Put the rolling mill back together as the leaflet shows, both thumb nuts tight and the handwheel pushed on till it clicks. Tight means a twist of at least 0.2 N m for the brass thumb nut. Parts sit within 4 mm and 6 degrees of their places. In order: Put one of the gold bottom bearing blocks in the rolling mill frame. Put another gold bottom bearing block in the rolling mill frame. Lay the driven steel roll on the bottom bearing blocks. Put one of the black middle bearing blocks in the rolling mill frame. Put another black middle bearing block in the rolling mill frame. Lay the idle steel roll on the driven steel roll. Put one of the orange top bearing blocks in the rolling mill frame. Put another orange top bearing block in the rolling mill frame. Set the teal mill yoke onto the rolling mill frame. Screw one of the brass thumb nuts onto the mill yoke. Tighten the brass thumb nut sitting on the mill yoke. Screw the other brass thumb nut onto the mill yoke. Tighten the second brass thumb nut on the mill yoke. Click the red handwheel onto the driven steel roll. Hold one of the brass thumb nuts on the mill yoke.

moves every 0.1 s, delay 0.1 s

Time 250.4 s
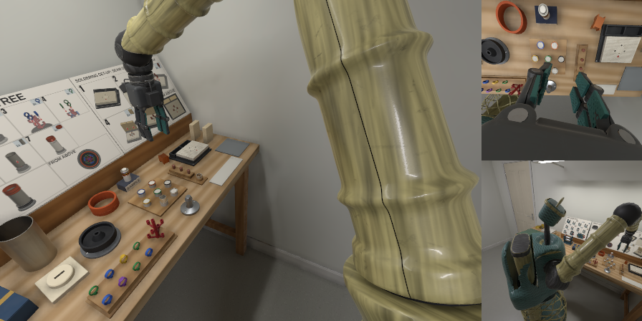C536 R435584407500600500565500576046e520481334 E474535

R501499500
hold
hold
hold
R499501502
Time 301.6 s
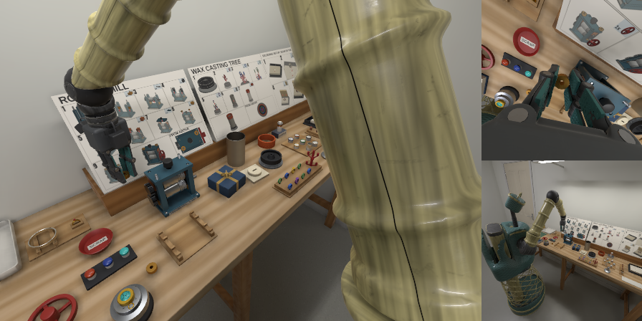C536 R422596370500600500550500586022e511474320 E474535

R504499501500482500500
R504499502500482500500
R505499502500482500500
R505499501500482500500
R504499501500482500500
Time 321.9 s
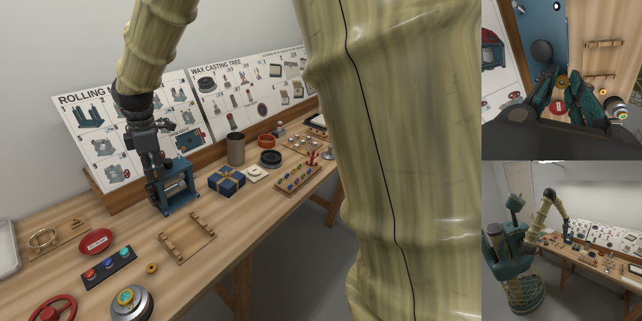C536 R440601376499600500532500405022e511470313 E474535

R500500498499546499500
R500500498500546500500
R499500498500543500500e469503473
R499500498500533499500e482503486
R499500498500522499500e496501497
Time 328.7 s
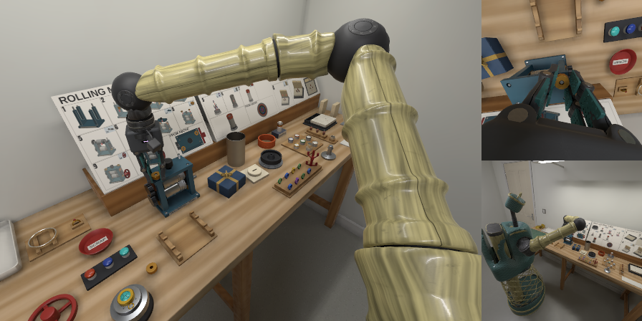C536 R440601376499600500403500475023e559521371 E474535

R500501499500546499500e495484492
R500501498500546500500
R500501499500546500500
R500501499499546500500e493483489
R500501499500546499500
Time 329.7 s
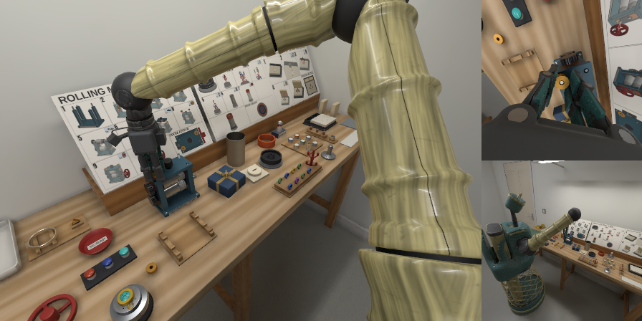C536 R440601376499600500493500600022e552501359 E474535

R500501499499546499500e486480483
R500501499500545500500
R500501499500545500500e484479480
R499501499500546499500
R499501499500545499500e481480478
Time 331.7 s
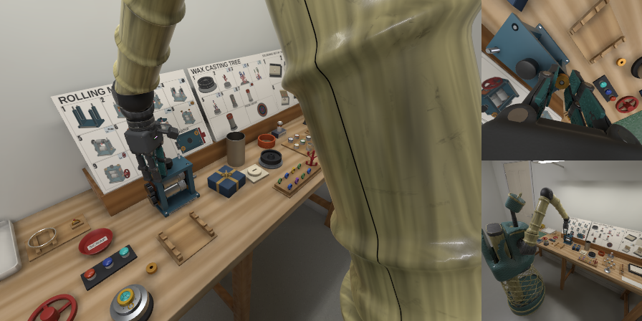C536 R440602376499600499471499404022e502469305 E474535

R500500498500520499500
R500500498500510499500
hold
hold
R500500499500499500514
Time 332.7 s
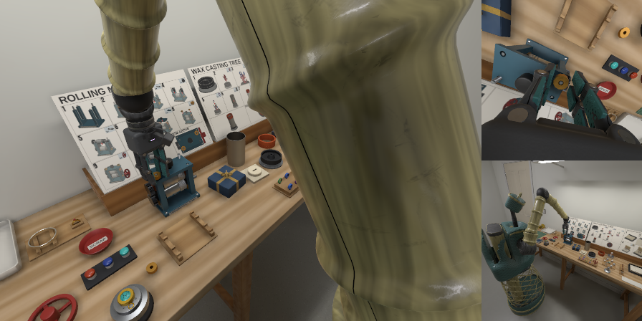C536 R440602376500600500440500420033e495470298 E474535

R500500500500484500500
R500500500500469500500e523498521
R500500500500455500500
R501500500500449500500e535501533
R500500499500449500500
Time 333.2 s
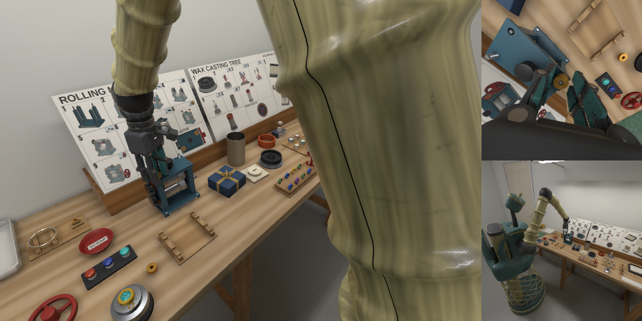C536 R440602376500600500481500402033e504469306 E474535

R499500500500449500500e534506533
R499499500500449500500
R501500500499449500500e533512534
R500500500500449500500e533514535
R500500500500449500500
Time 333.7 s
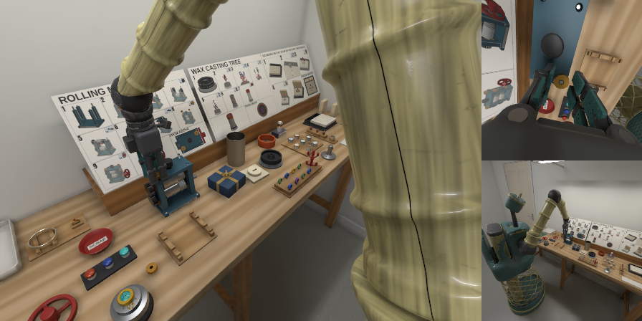C536 R441602376500600500572500431033e523473324 E474535

R500500499500449500500e529518531
R500500499500449500500
R500500500500449500500e525522530
R500500500500449500500
R500501500499449500500e521524528
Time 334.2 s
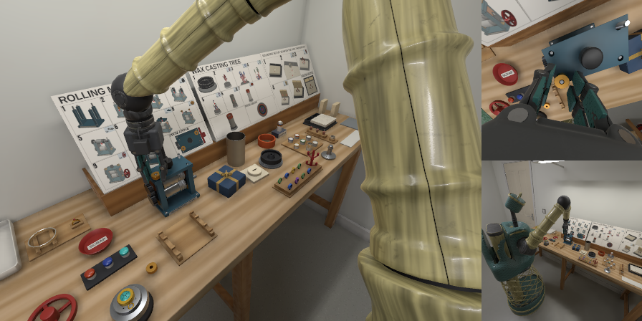C536 R441601376500600500597500522033e538483341 E474535

R499500499500448500500e520525527
R499500500500448500500
R500500500500449500500e515525522
R499500499500449500500
R500500499500449500500e512524519
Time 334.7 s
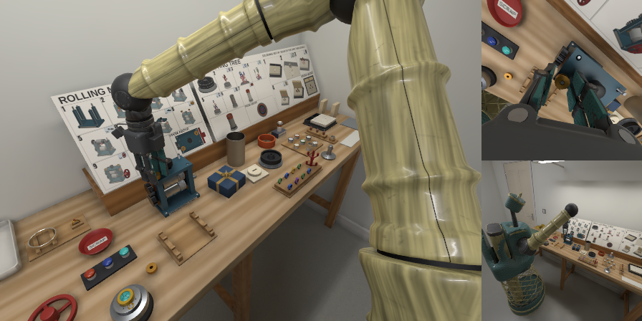C536 R440602376500600500535500594033e549496355 E474535

R500500500500448500500
R500500500500448500500e510524517
R500500500500449500500
R500500500500449500500e508523514
R499500499500449500500
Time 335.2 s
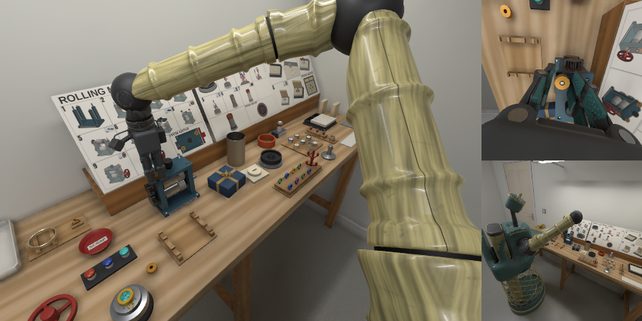C536 R440601376500600500440500580033e555509364 E474535

R499500499500449500500e506521512
R500500499500448500500
R500501500500448500500e504520511
R500501500500449500500
R499501500500449500500e503518509
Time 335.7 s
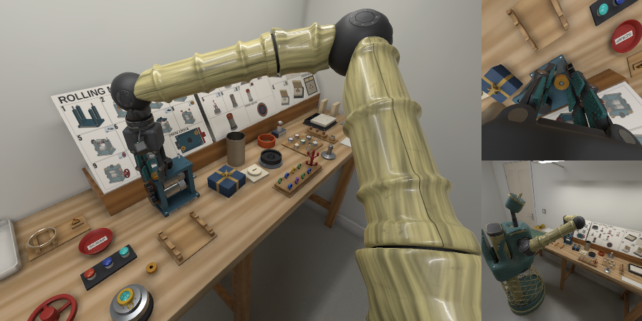C536 R440601376500600500400500494033e558520371 E474535

R499500499500451500500
R500499500500463500500e502513506
R500500500500478500500
R500500500500490500500
hold
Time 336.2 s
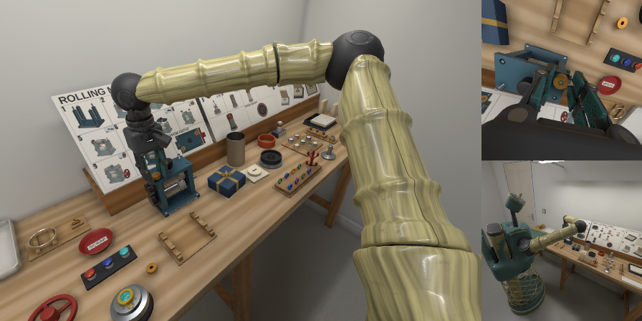C536 R440602376500600500432500427033e559528374 E474535

hold
R500500500500500500486
hold
hold
hold
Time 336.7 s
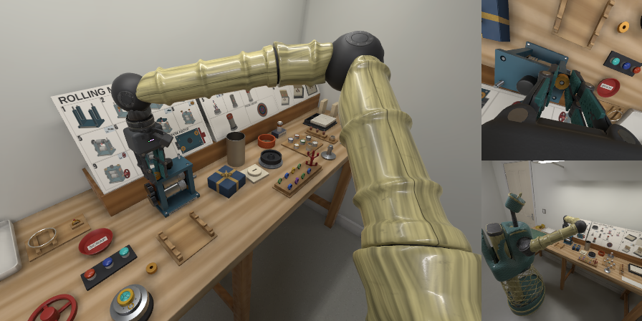C536 R440602376500600500434500425023e560528374 E474535

hold
R499500499500500500495
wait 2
R499500499500507500500
R499501499500516500500
R499501499500529500500e498493497
R499501498500540500500
R499501499500545500500e497486493
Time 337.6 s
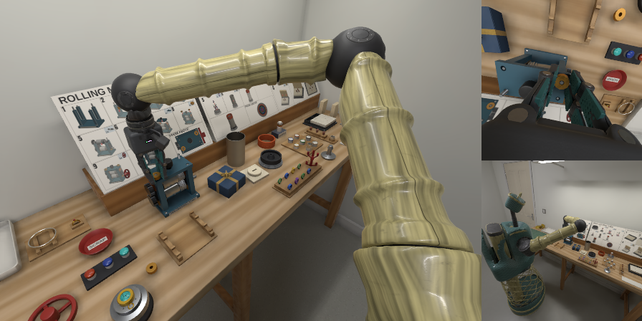C536 R440602376500600500417500444023e559526374 E474535

R499501499500546500500
R499501499500546500500e496484492
R499501499500546500500
R500501499500546500500e496484491
R500501499500546500500
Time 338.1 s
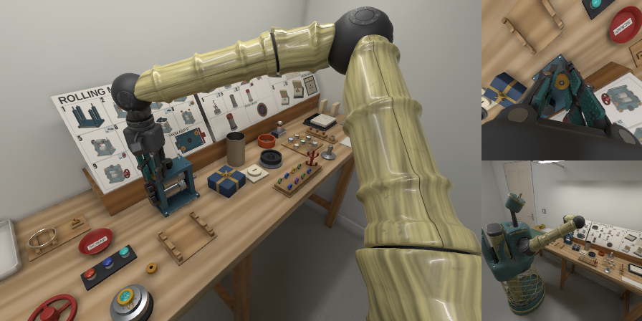C536 R440602376500600500403500526023e557517369 E474535

R500501499500546500500e494482490
R500501499500546500500
R500500499500546500500e492481488
R500500499500545499500
R500500499499546499500e490481486
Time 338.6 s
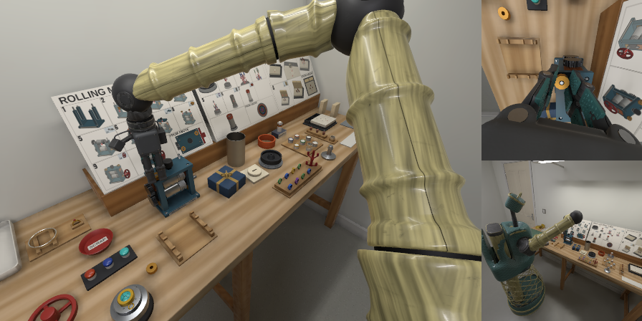C536 R440602376499600500459499591023e554507363 E474535

R500500499500546500500
R500500499500545500500e489480484
R500501499500545499500
R500501499500545499500e486479482
R500501499500546500500
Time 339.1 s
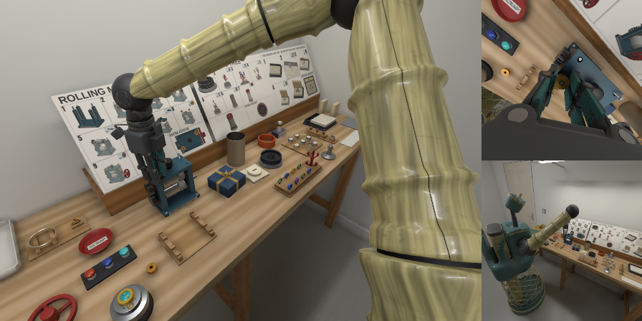C536 R440602376500600500544500590023e548495354 E474535

R500500499500545500500e484479479
R500500498500545499500
R500500498500545499500e480479477
R500500498500545499500
R500500498500546499500e478481474
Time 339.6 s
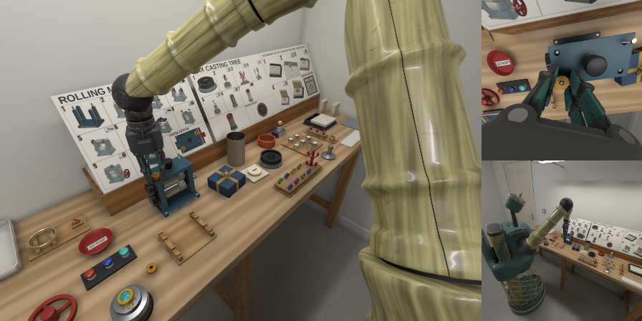C536 R441602376500600500597500524023e540484343 E474535

R500500498500546499500
R500500499500545500500
R500500499500545499500e474484472
R500500499500545499500
R500500499500546499500
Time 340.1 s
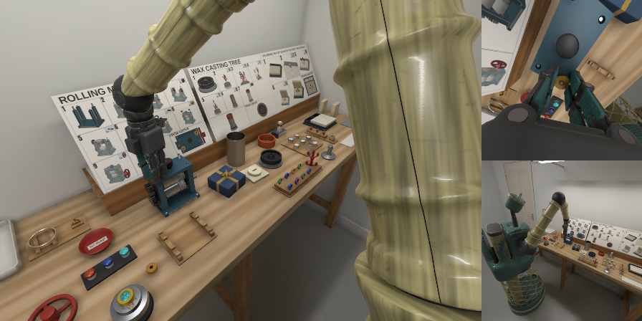C536 R441602376500600500581500441023e527475329 E474535

R500500499500546499500e471490470
R500500499500545499500
R500500499500545499500
R500499499500545499500e469496470
R500499499500545499500
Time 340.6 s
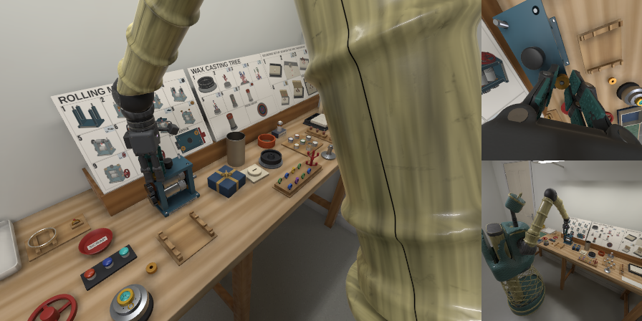C536 R440602376499600499506499400023e511470313 E474535

R500499499501543499500e469499472
R500499499501533499500
R500499499500521499500
R500499499500510500500
hold
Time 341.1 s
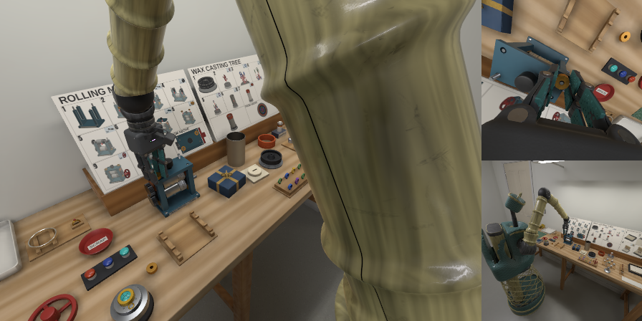C536 R440602376500600500442500419023e498470301 E474535

hold
R500499499500500500515
R500499499500500500510
hold
hold
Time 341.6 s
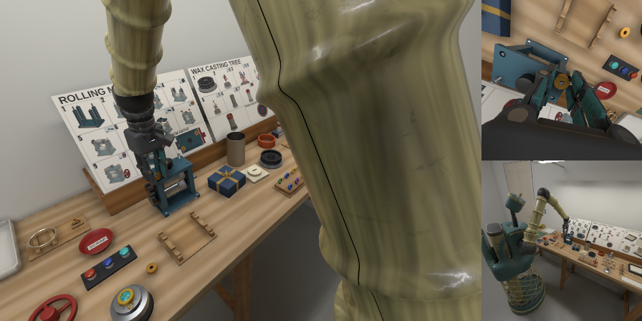C536 R440602376500600500440500420037e497470300 E474535

hold
hold
R500500499500496500500
R500500500500489500500
R500500500500477500500
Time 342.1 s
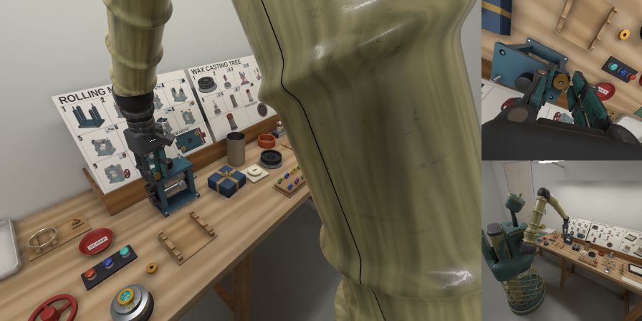C536 R440602376500600500444500417033e498470301 E474535

R500500500500462500500e526500524
R500500500500452500500
R500500500500449500500e534503533
R500500500500448500500
R500500500500449500500e534509533
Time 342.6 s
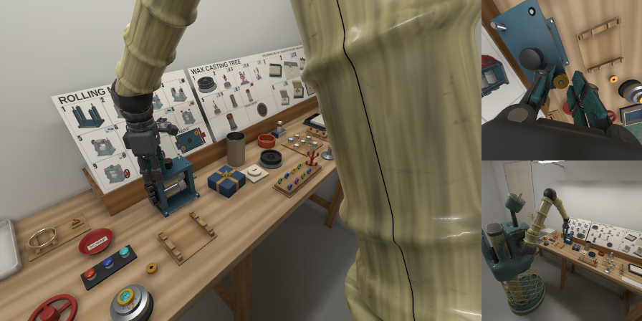C536 R440602376500600500521500402033e511470314 E474535

R500501500500449500500
R500500500500448500500e532513533
R500500500500449500500
R500500500500450500500e529518532
R499500499500449500500
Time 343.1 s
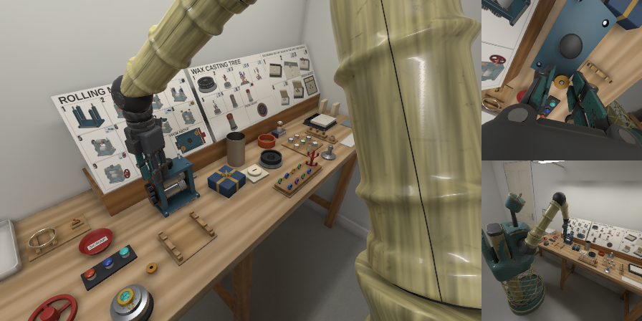C536 R441602376500600500593500464033e529476331 E474535

R499500500499449500500
R500500500499449500500e524523530
R500500499500449500500
R500500499500448500500e521524526
R500500499500448500500
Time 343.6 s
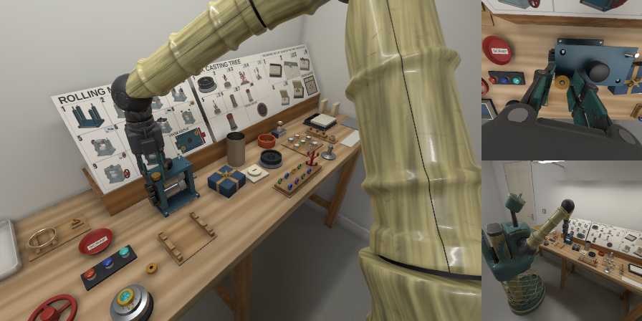C536 R440602376500600500581500558033e542488347 E474535

R500501500500449500500e517526523
R500501500500449500500
R500501500500449500500e513525520
R499500499500449500500
R500500499500448500500e510524517
